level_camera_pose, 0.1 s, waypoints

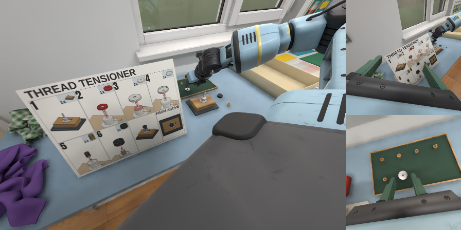R 98 373 535, -22 83 51, 91 -1 40, 41. L -294 92 30, 17 28 94, 88 38 -28, 110. Base. Head -42 50. Camera 1201, 0 76 64, 100 0 0
R525593384478583551591499540041 L426523257517528594588538472110 B500500500 E500500

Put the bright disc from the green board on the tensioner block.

R522600387477583551591499542041 E505501
